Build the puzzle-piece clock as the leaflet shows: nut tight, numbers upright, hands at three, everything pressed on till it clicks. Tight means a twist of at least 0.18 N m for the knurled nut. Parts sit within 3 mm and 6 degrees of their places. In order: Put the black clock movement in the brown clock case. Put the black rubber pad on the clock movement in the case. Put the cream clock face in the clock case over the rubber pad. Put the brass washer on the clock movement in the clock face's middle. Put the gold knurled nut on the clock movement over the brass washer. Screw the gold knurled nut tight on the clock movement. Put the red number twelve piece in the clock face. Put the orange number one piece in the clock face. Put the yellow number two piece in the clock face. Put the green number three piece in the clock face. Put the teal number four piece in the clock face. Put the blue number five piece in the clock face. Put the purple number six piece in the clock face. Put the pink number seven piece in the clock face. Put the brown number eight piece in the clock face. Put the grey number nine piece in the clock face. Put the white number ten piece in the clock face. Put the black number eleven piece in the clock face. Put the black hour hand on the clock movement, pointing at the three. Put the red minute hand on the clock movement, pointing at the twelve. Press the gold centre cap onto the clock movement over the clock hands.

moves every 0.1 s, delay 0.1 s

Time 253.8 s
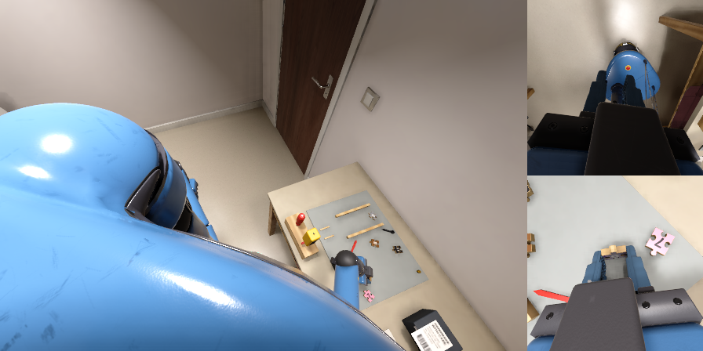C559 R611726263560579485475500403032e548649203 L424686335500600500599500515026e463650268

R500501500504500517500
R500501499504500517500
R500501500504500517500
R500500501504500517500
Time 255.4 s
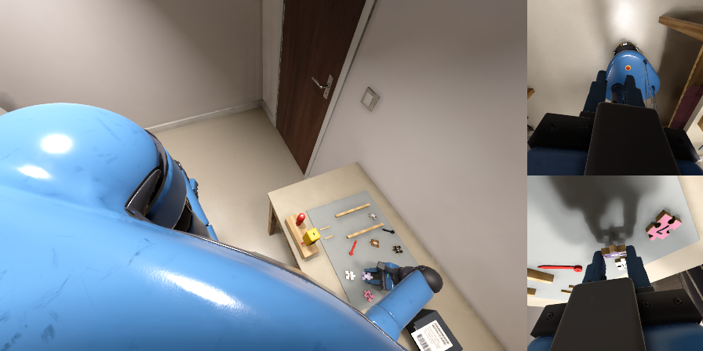C559 R610725263460591510475499403032e565649222 L424686335500600500599500515026e463650268

R500496500504500517500
R500496500504500516500
R501497500503500513500
R501499500502500509500
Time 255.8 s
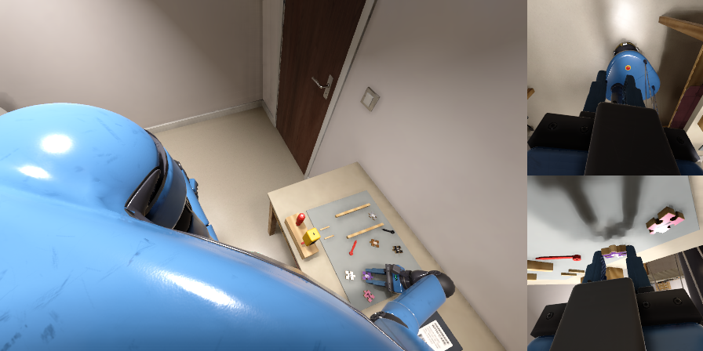C559 R610724263438577515476500403032e579646226 L424686335500600500599500515026e463650268

R500503500501500504500
R499507499501500501500
R499511499
R500513500
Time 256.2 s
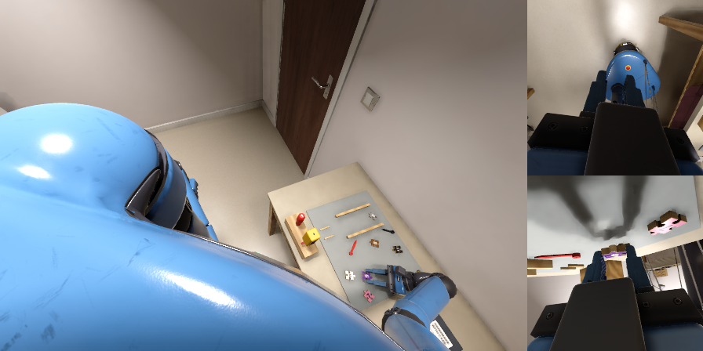C559 R610725263431571517476500403032e585643228 L424686335500600500599500515026e462650268

R501510500
R500506500
hold
hold
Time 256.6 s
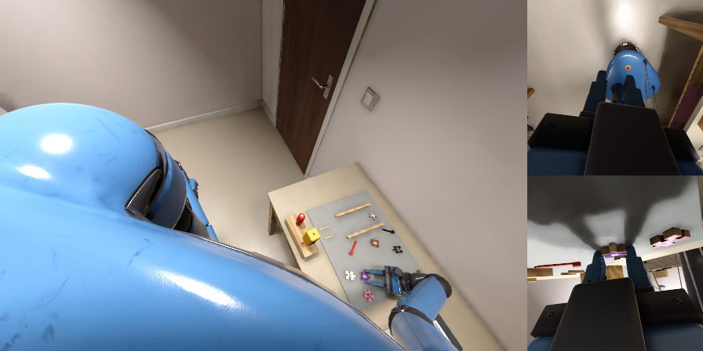C559 R610729263431571517476500403032e589642229 L424686335500600500599500515026e462650268

R500501500500500500515
R500501500500500500512
hold
hold
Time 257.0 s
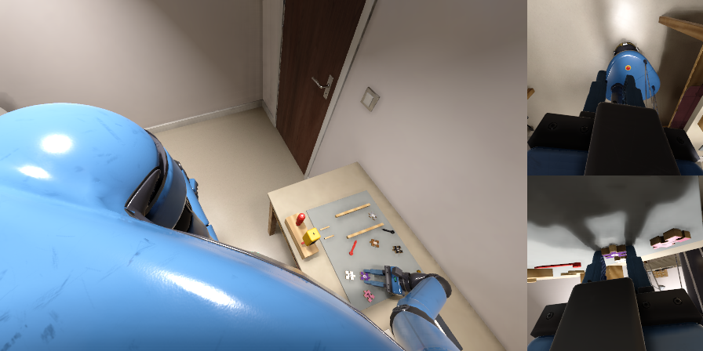C559 R610729263431571517476500403032e590641230 L424686335500600500599500515026e463650268

hold
hold
R500498500500500500508
R502494499
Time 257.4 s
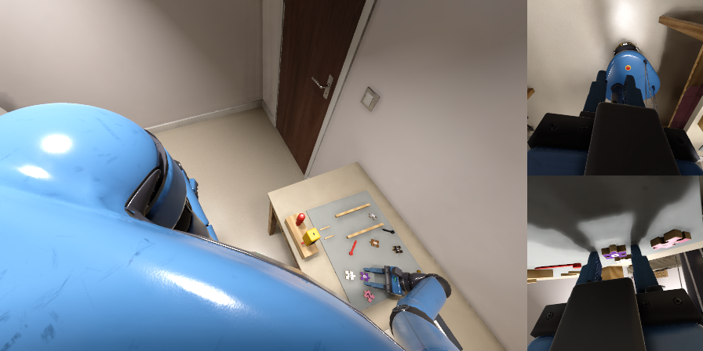C559 R610730263431571517476500403044e589641230 L424686335500600500599500515026e462650268

R504490499
R505488499499500497500
R505489499498500494500
R501493500497500490500
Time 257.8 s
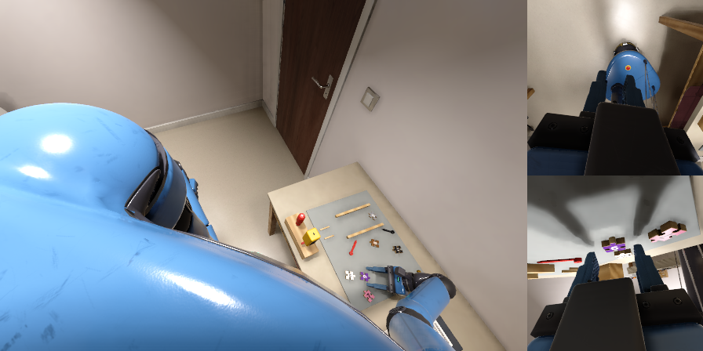C559 R611726263433572517476500403052e586643228 L424686335500600500599500515026e463650268

R498497500496500486500
R497499500496500484500
R498499500496500483500
R499499500496500483500
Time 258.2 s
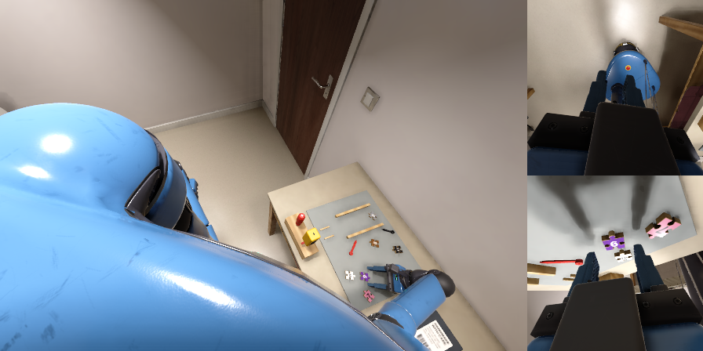C559 R611724263449585512476499403052e573647225 L424686335500600500599500515026e463650268

R499499500496500483500
R499499500496500483500
R499499500496500483500
R499498500496499483500
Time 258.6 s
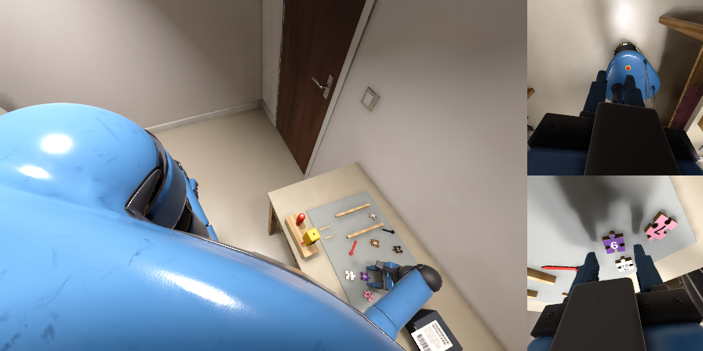C559 R611723263473596506475499403052e559650220 L424686335500600500599500515026e463650268

R499497501496497484500
R500497501497493488500
R500498500499489492500
R500500500500485495500
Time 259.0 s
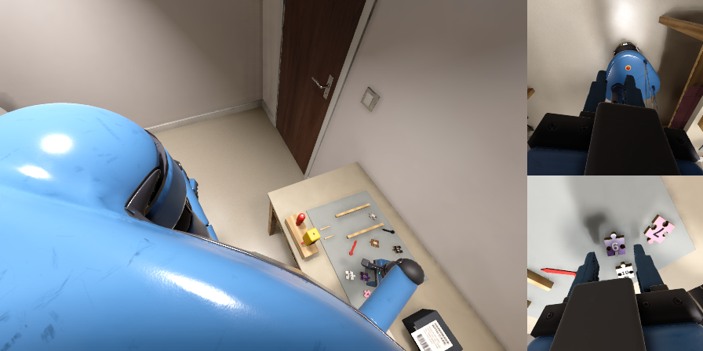C559 R611722263496600500481499402052e552650215 L424686335500600500599500515026e463650268

R500501500500482498500
R501500500500482500500
R500499499500482501500
R500499499500482500500
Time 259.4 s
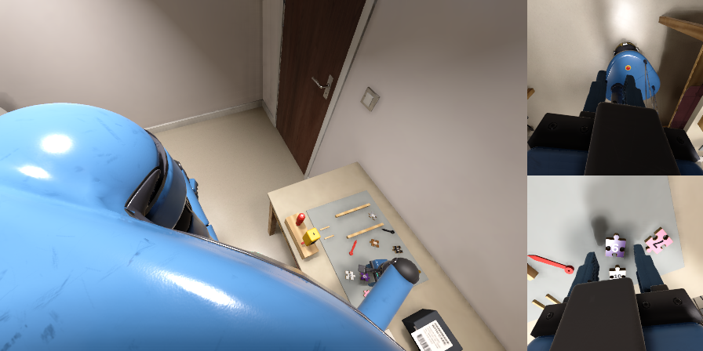C559 R611722263501600499506499400052e550650213 L424686335500600500599500515026e463650268

R500500500500482500500
R500500500500482500500
R500500500500482500500
R500500500500482500500
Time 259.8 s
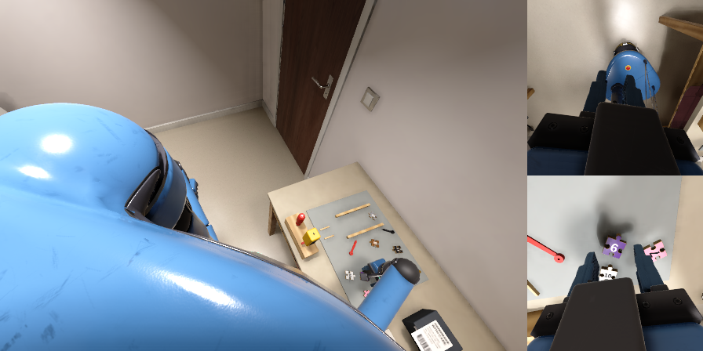C559 R611722263500600500534499406052e550650213 L424686335500600500599500515026e463650268

R500500500500482500500
R500500500500482500500
R500499500500482500500
R500499500500482500500
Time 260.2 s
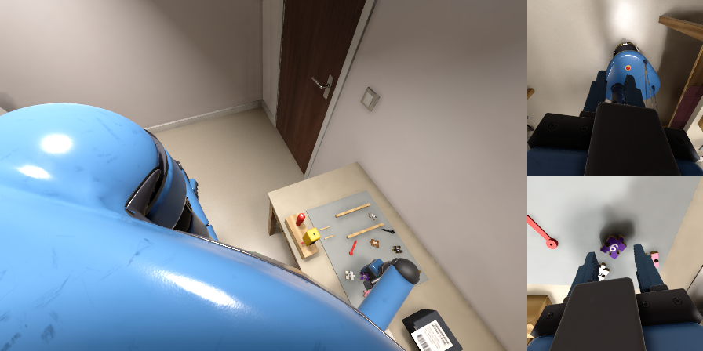C559 R611722263501600500559499419052e550650213 L424686335500600500599500515026e463650268

R500500500500482500500
R500500500500482500500
R500500500500482500500
R500500500500482500500
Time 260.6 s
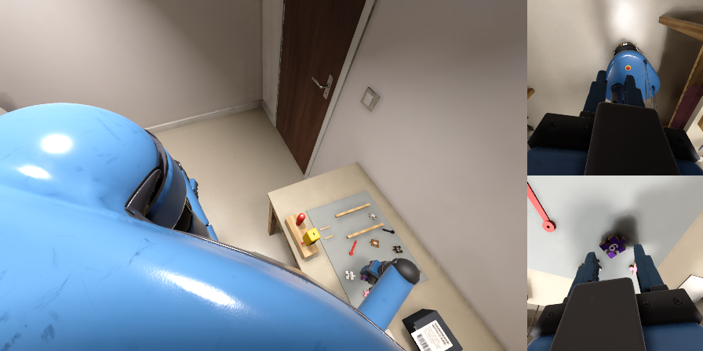C559 R611722263501600500579499439052e550650213 L424686335500600500599500515026e463650268

R500500500500482500500
R500500500500483500500
R500500500500484500500
R500500500500488500500
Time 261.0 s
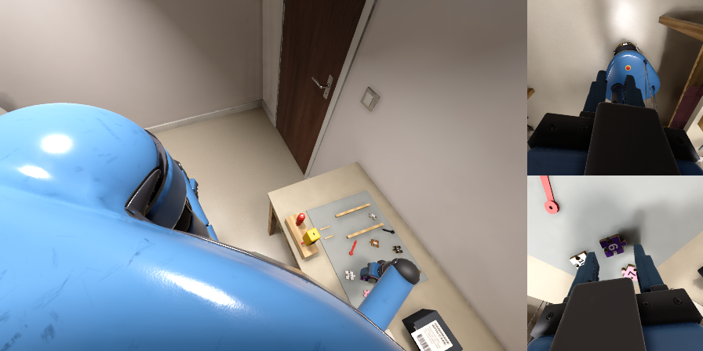C559 R611722263501600500593499463052e550650213 L424686335500600500599500515026e463650268

R500499500500493500500
R500499499500497500500
R500500499500499500500
R500500500
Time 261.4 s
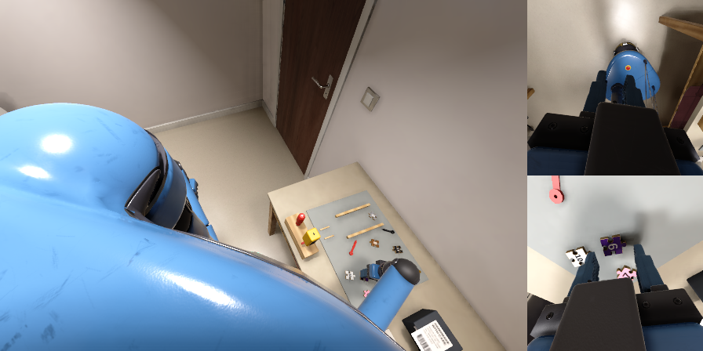C559 R611722263501600500597499475052e549650213 L424686335500600500599500515026e463650268

hold
R500501500
R499508500
R498515501
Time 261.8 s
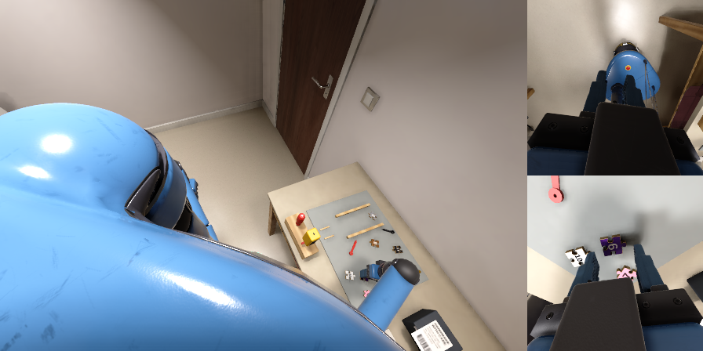C559 R611723263501600500597499475052e549650213 L424686335500600500599500515026e463650268

R499519500
R500518500
R500511500
R500504499500501500485
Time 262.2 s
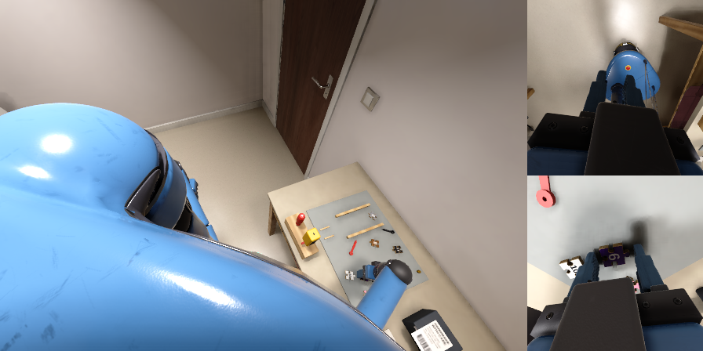C559 R610731263500600500597500475052e551650214 L424686335500600500599500515026e463650268

R500501499
hold
hold
hold
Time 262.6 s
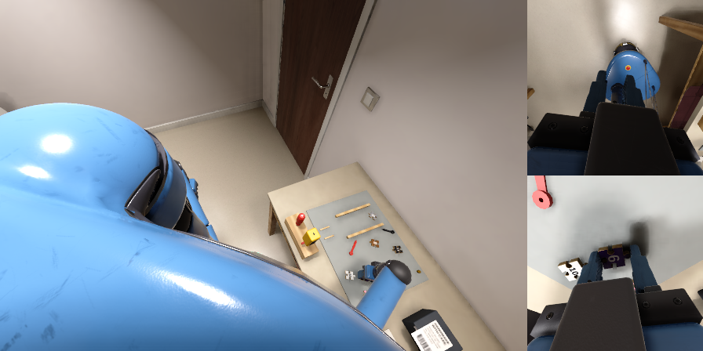C559 R611731263501600500597499474040e551650214 L424686335500600500599500515026e463650268

hold
hold
R499493500
R499484501
R500471501
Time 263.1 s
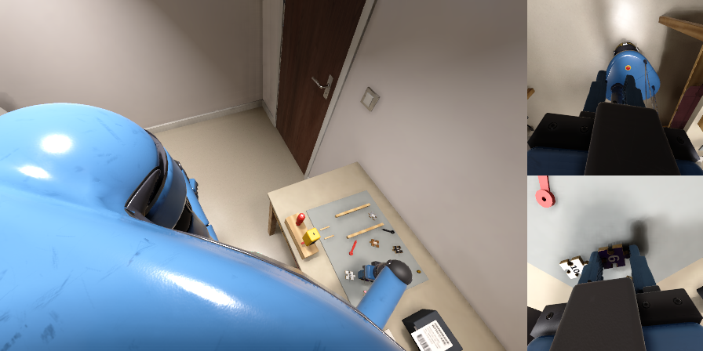C559 R610729263501600500597499474040e550650214 L424686335500600500599500515026e463650268

R501461499
R502457497500499500500
R505460494
R514470484500498501500
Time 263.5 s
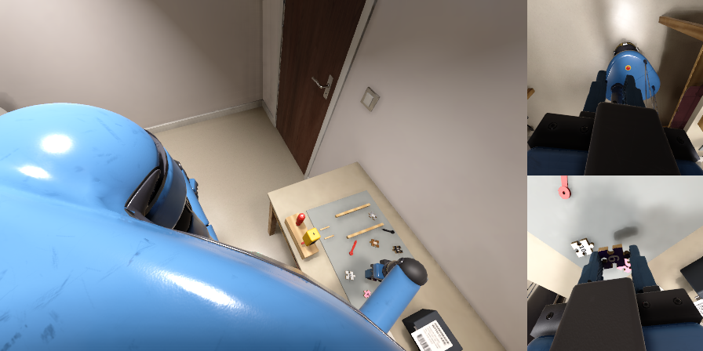C559 R611712262501600500597499475040e548650212 L424686335500600500599500515026e463650268

R523482475500496501500
R531492468499494500500
R536498463499494500500
R536501461499494500500
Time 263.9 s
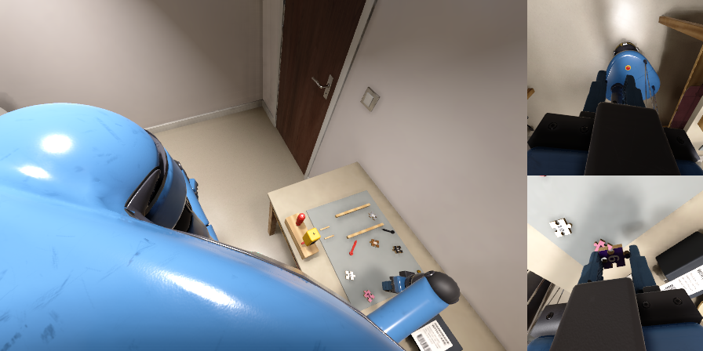C559 R622705250500600501598500482040e550650214 L424686335500600500599500515026e463650268

R533501459499493499500
R527501455499493499500
R521502451499493499500
R517501449500493499500
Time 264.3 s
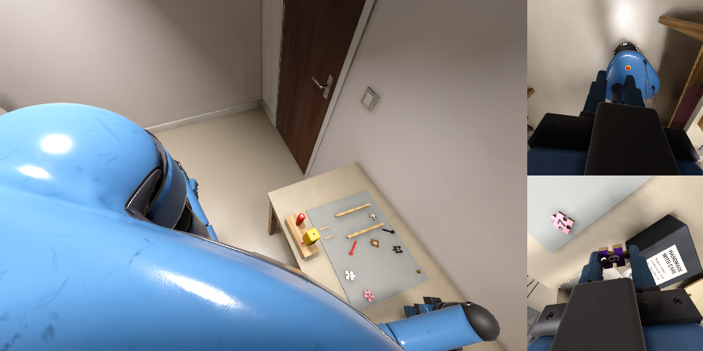C559 R635706231500600500600500492040e556650216 L424686335500600500599500515026e462650268

R515500447500494500500
R515499447499494500500
R515499448498493500500
R514499448499493500500
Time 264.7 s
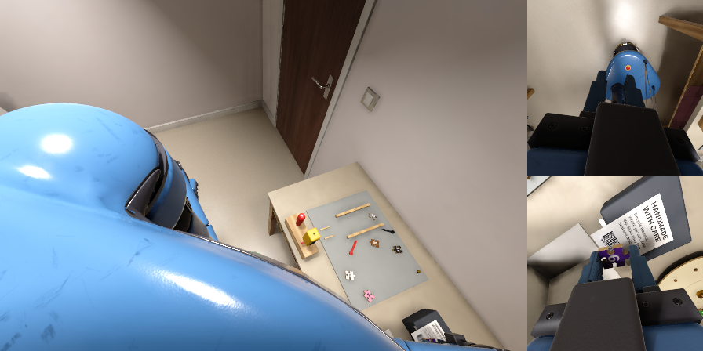C559 R642705208500600501600500502040e561650215 L424686335500600500599500515026e463650268

R513500449499493500500
R513501448499493500500
R513501448499493500500
R513500447499493500500
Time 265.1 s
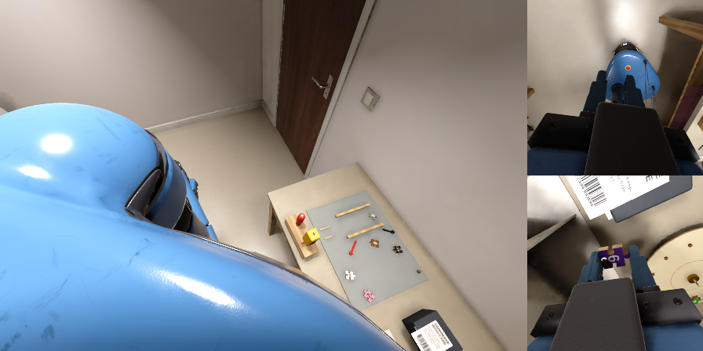C559 R647706186500600501599500513040e570648211 L424686335500600500599500515026e463650268

R514499447499493499500
R514499447500493499500
R514500448500493500500
R513500450499494500500
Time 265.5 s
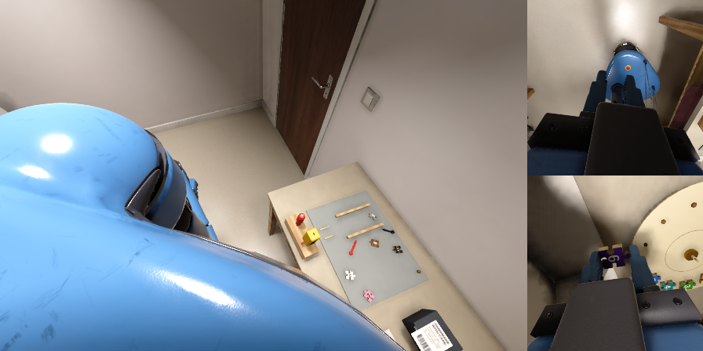C559 R653706162500600501597500524040e581644201 L424686335500600500599500515026e463650268

R512500453499494500500
R509500465499495500500
R506499479
R503499491
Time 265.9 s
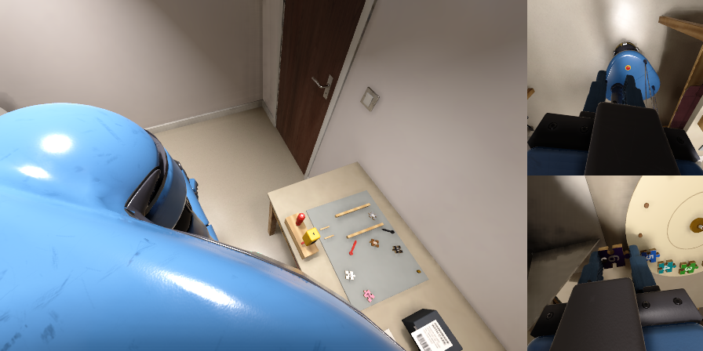C559 R658706145500600500595500531040e592637190 L424686335500600500599500515026e462650269

hold
hold
hold
hold
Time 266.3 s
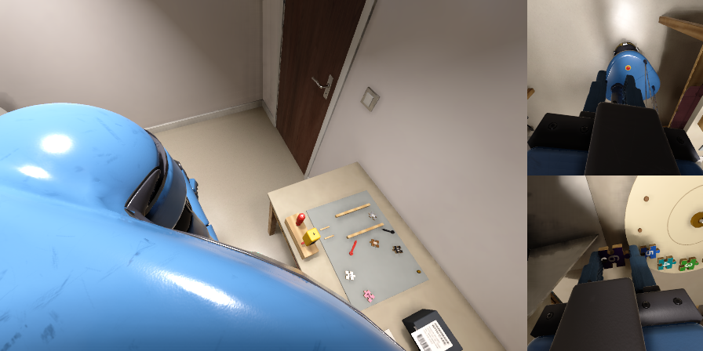C559 R658706143500600500595500531040e593636188 L424686335500600500599500515026e463650268

B505495500
B514487500
R502501500500499500500 B521481500
B520482500
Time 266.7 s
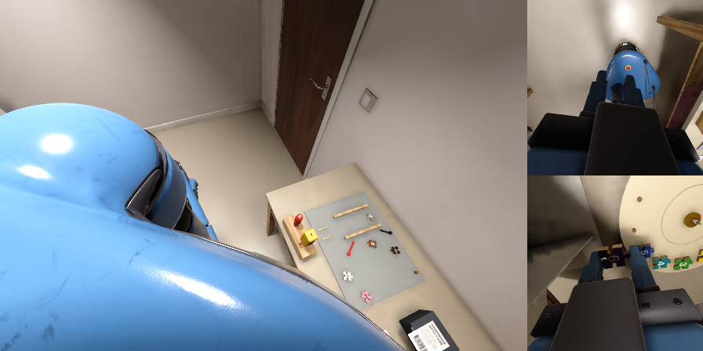C559 R660705144501600500595499531040e594636189 L425686335501600500599499515026e464650269

R505503502500500501500 B513489500
hold
hold
hold
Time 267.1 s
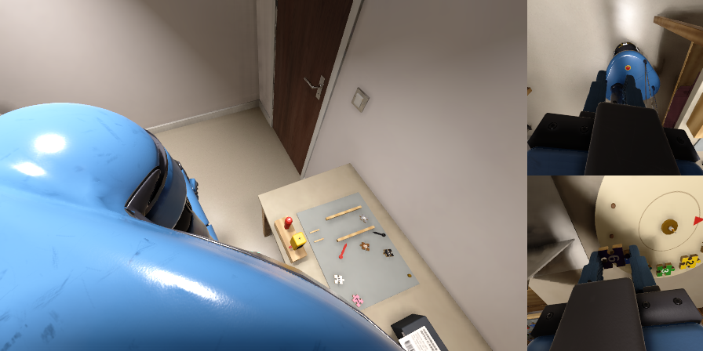C559 R656707143499600500595501532040e589636187 L423686334499600500599501515026e459650267

hold
hold
hold
hold
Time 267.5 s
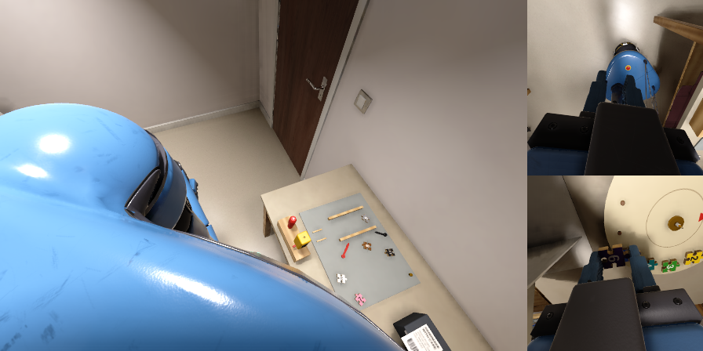C559 R659705143500600500595500532040e594636188 L425686335500600500599500515026e464650269

hold
hold
hold
R499504500
